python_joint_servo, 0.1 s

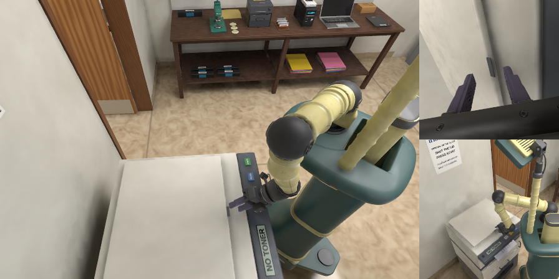R joints -86 67 7 136 38 -68 -78, 161 398 1008, 51 51 -69, -48 -50 -72, 45. Torso joints 935. Camera -5 738 1867, 42 -47 -78, -75 -66 -1
arm.servo_j([-1.503, 1.173, 0.119, 2.377, 0.668, -1.188, -1.364])
arm.gripper.move(0.045)
torso.move(0.935)

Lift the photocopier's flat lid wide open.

arm.servo_j([-1.504, 1.175, 0.121, 2.378, 0.669, -1.192, -1.361])
arm.gripper.move(0.040)
